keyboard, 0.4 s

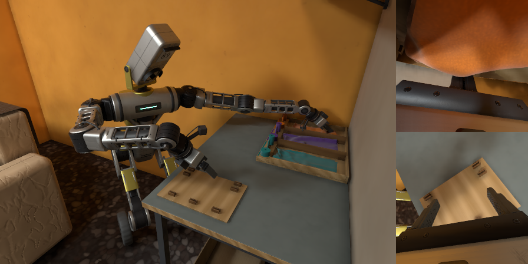R 12 471 693, 47 79 39, 64 0 -77, 100. L 691 555 1153, 78 62 1, -1 0 100, 2. Base. Camera 1321, 0 44 90, 100 1 0

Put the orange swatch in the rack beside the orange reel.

L> a1 r4 z14
